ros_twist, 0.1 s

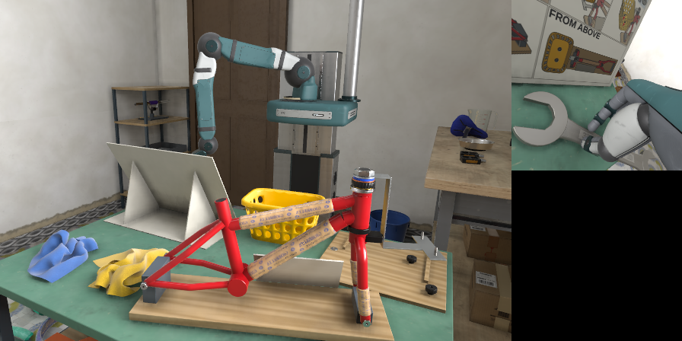R 320 -380 759, -2 -1 -100, 57 -82 0, 3, tips 14 32 124, 17 56 124, 6 45 63. Base. Camera 1447 429 1234, -89 -38 -26, -40 92 2

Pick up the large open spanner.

twist: {linear: {x: 0.017, y: -0.006, z: 0.001}, angular: {x: 0.05, y: -0.09, z: -0.14}}
gripper: {position: 0.000}
thumb: {thumb_x: 0.000, thumb_y: 0.000, thumb_z: 0.000}
index: {index_x: 0.000, index_y: 0.000, index_z: 0.000}
middle: {middle_x: 0.000, middle_y: 0.000, middle_z: 0.000}
cmd_vel: {linear: {x: 0.000, y: 0.000}, angular: {z: 0.00}}
